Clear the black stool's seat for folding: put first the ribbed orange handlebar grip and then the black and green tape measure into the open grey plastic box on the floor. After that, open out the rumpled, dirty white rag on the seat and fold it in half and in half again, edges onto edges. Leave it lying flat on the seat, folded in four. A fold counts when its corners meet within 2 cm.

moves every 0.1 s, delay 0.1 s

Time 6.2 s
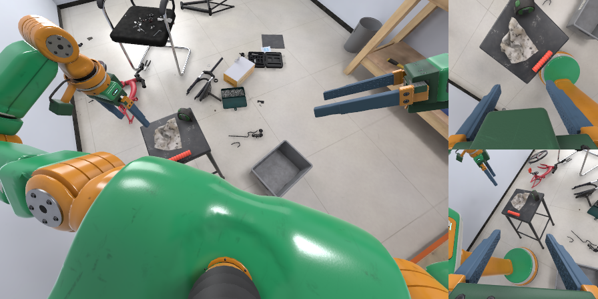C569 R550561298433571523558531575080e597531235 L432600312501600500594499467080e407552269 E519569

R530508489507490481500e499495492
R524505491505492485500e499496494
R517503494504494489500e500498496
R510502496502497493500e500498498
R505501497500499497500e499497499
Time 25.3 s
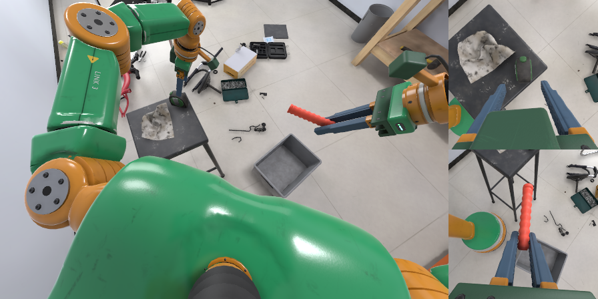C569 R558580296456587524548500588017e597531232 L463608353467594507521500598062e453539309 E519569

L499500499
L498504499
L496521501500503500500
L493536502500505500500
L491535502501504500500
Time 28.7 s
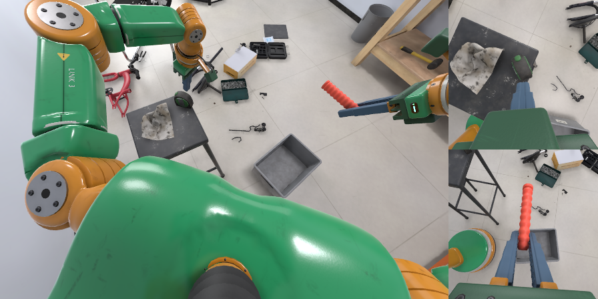C569 R577580308473587542585500553017e598532232 L468606350473595518558501582000e445537307 E519569

L501502501501490500540
L501503502501486501536
L501503503501486501500
L502503502501486500500
L501503502501486500500
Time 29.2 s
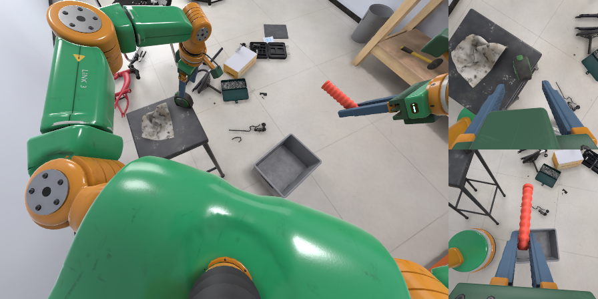C569 R577580308474587542585500553017e598532232 L468607351469594513542501591066e450539308 E519569

L500502501501489500500
L500501500
hold
hold
hold
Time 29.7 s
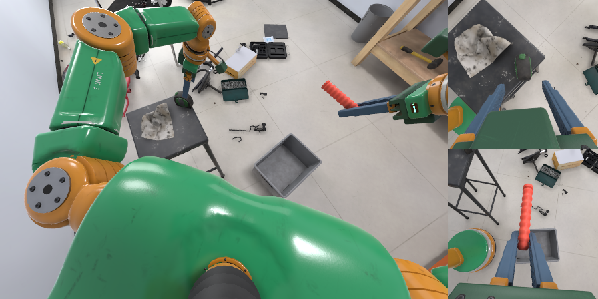C569 R577580308473587542584500554017e598532232 L469608352467594509527500596066e454541309 E519569

hold
hold
L499499498
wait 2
L497503499
L491519502
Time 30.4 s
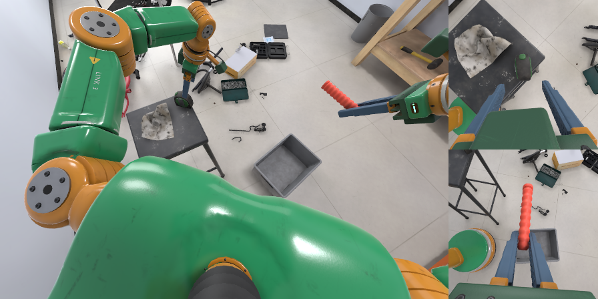C569 R577580308473587542584500554017e598532232 L469608352467594509528500596066e454540309 E519569

L485535504
L485536503
L488529502
L489526502
L490524501501501501500
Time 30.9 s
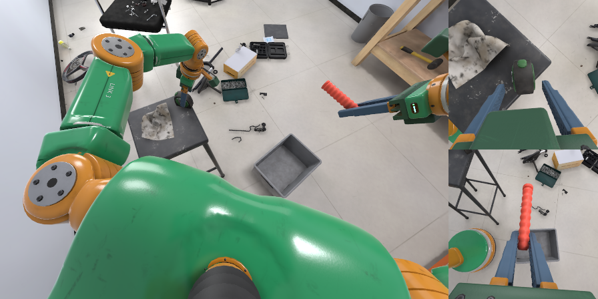C569 R577580308473587542584500554017e598532232 L463624353468594509527501596066e454549309 E519569

L494514500
L498505500
hold
L500499499500500500460
L500499499500500500460
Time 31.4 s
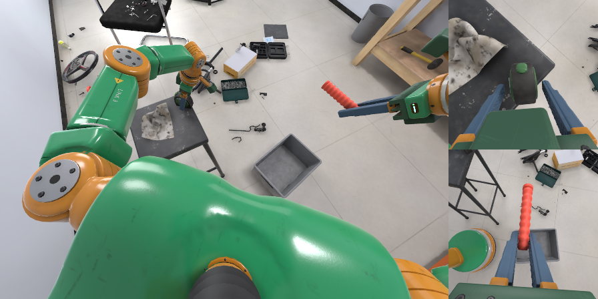C569 R577580308473587542584500554017e598532232 L461630354467594509528500596066e454553309 E519569

L500500498500500499460
L499500498501500499460
L499500499501500500490
L499500499500500500490
L499500499500500500490
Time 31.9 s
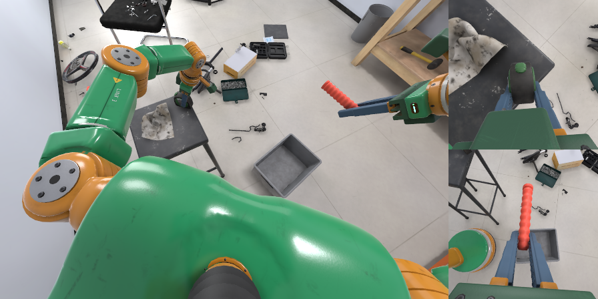C569 R577580308473587542584500553017e598532232 L461630354467594510528500596032e454553309 E519569

hold
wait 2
R509499505500507500500 L500480499e498487502
R519500510500514500500 L500461498500499500500e492475501
R522500511500517499500 L504455495e493473499
R523499511501518499500 L508460492499502500500e496476498
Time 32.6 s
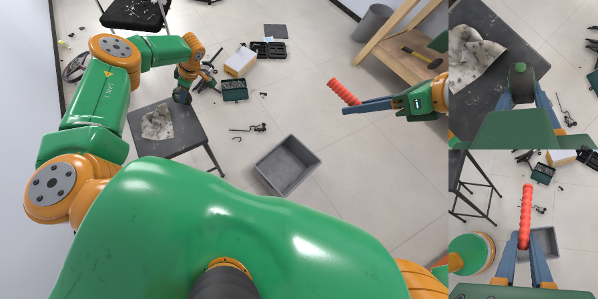C569 R581580310477587544589501545017e597531232 L461622354467594510528499596032e452547309 E519569

R523499511501518499500 L514469490498511499500e495482498
R523500511501517499500 L519477489498522499500e493484497
R523499511501517499500 L524484487498528499500e493489497
R523499511501517499500 L527487484497529498500e494491497
R523499511501517499500e497501513 L530488482497530498500e498491498
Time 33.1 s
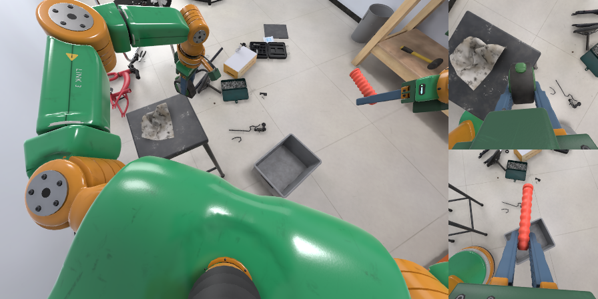C569 R593580317492587549599501514017e596530236 L469606349472594517554500584032e447537307 E519569

R523499511501518499500 L532489481497531498500
R523499511501518499500 L533490481498531498500
R522499511501517499500 L532490481498530498500
R522499511501517499500 L532490480497531498500
R521499509500516499500 L532490480497531498500
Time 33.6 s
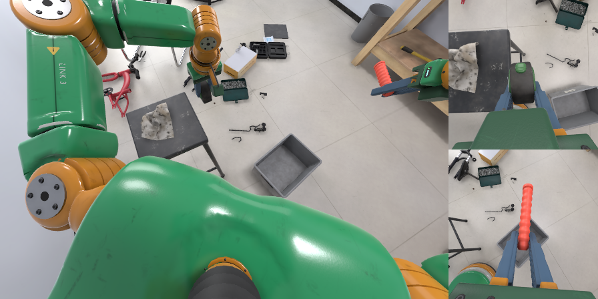C569 R606580324508587549598501483017e594529243 L486601339487596526591501542032e446533306 E519569

R513499505501510499500 L532490480499530499500
R504499501501504499500 L533489480500530499500e512494501
L533489480500531499500e512492500
L532489479500531500500
L532489479500531500500
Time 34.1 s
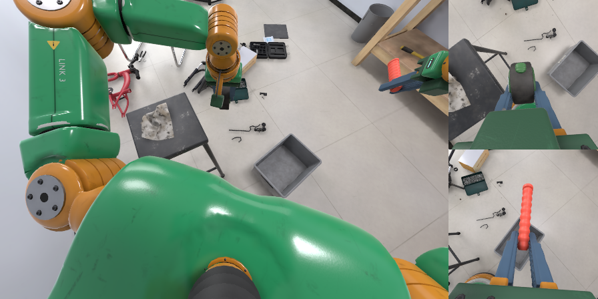C569 R612580326516587547595500468017e592529247 L503596329504597526599500486032e450530306 E519569

L532490479500531499500
L532490480500531499500
L531489479500532499500
L531489479500531499500
L531489478500531499500
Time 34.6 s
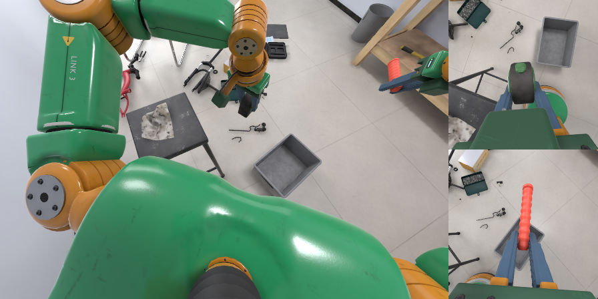C569 R612580326516587547595500468017e592529247 L520591318517597519575500434032e459529307 E519569

L531489478500531498500
L531489479501531497500
L530489479501531497500
L530489478500531497500e522500495
L530489478500530496500
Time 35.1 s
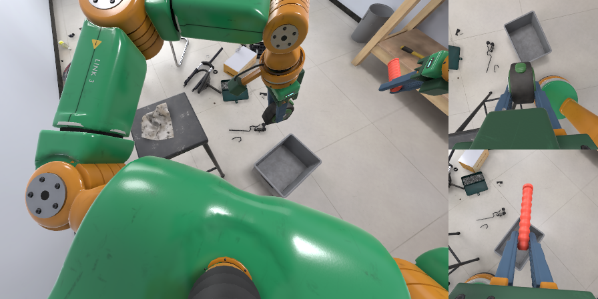C569 R612580326516587547595500468017e592529248 L537586307526596506526499403032e470530306 E519569

L530489478501530496500
L529489478501531496500
L529489478500531496500
L529489478500530496500
L527490479501528496500
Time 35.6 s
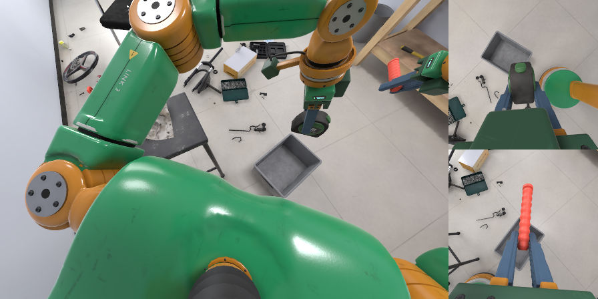C569 R611580326516587547595500468017e592529248 L553581295529595489469498405032e484532301 E519569

L516493486501518497500
R498499499
L499498499
hold
hold
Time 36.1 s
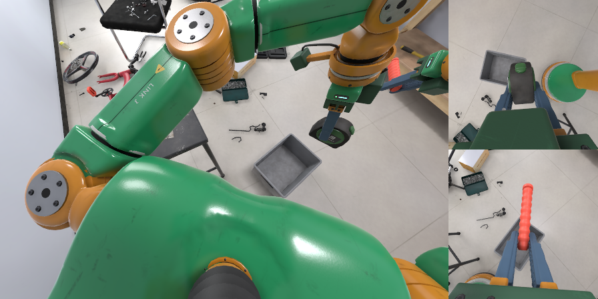C569 R611580327516587547595500468017e591529248 L561578290528594481444500417032e493533295 E519569

hold
L498499498
hold
hold
hold
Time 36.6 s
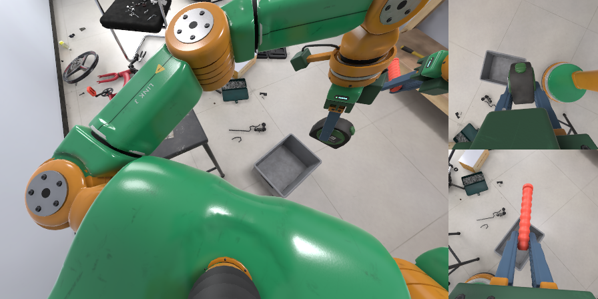C569 R611580327516587547595500468017e591529248 L561578289528594481444500417032e493533295 E519569

R498500499 L498500499
R498503499e500504502 L498503498e502503498
R498507499e499509502 L498507499e502507498
R498511499e500513501 L498511499e502512498
R499515499e500517501 L498515499e502516499
R499518498e500520501 L498518499e501520499
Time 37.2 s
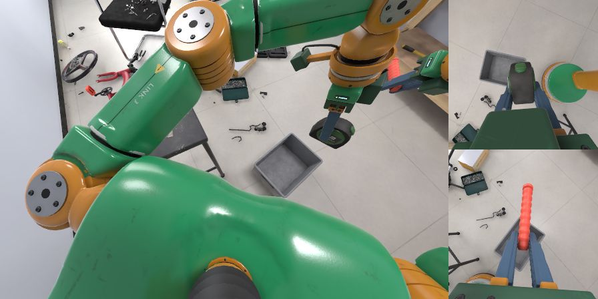C569 R611580327516587547595500468017e591529248 L561578289528594481444500417032e493532295 E519569

R499522498e500523501 L498521499e501523500
R498525499e500524502 L498525499e501524501
R498524499e500523502 L498524499e501523500
R499522499e500523502 L498521499e501522499
R499520499e500522502 L498519499e501521499
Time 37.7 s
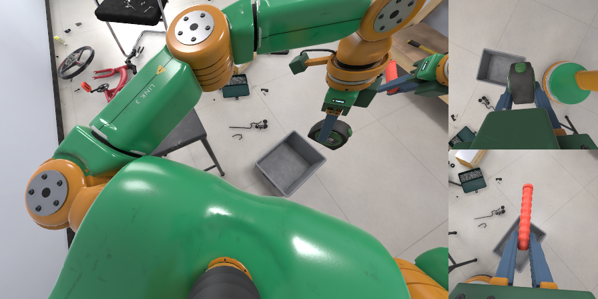C569 R611582327516587547595500468017e592529248 L561580289528594481444500417032e493533295 E519569

R498518499e499520502 L498518499e501520499
R498518499e499521501 L498519499e501521499
R498520499e500523501 L498520499e502522499
R499521499e500522501 L498520499e502522499
R499520499e499521502 L498519499e502521499
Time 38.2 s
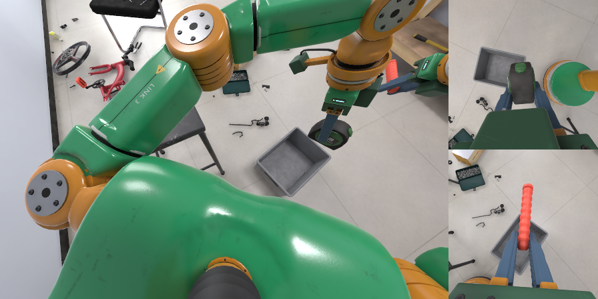C569 R611581327516587547595500468017e592529248 L561580289528594481444500417032e493533295 E519569

R499520499e500522501 L498520499e501521499
R498519499e500522501 L498519500e501521499
R498520499e500522501 L499520500e502521499
R499520499e500521501 L499520499e502520499
R499519499e499520501 L498519499e501520499
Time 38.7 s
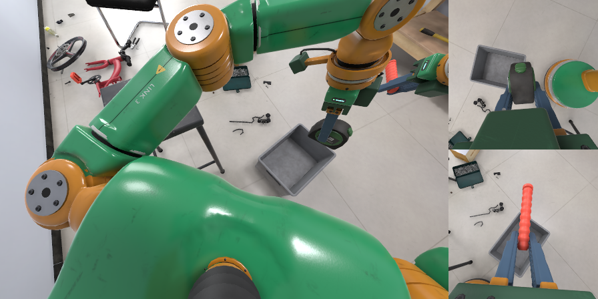C569 R611582327516587547595500468017e592529248 L561580289528594481444500417032e493533295 E519569

R499519499e499521501 L498519499e501521499
R499520499e500522501 L498520499e501522499
R499520499e500522501 L498519499e501521499
R498520499e500521501 L499519499e501521499
R498518499e499520501 L499517499e502520499
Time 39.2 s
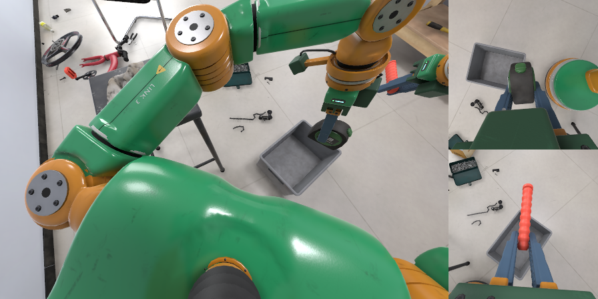C569 R611582327516587547595500468017e592529248 L561580289528594481444500417032e493533295 E519569

R499519499e499521502 L498519499e501521499
R499521499e500523502 L498521500e501522499
R499521499e500522501 L498521500e501522499
R499521499e500522501 L499521499e501522499
R498519499e500522501 L499519499e501521499
